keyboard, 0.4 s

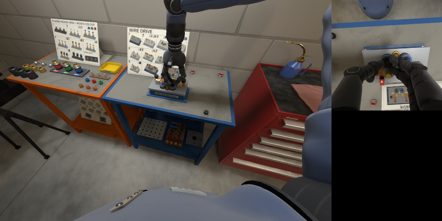R 40 421 558, 0 100 0, -93 0 37, 12, tips 0 -18 176, 15 16 178, -15 17 178. Base. Camera 535, 0 77 63, 100 0 0

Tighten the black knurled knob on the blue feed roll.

> a2 r1 s2 e38 x12
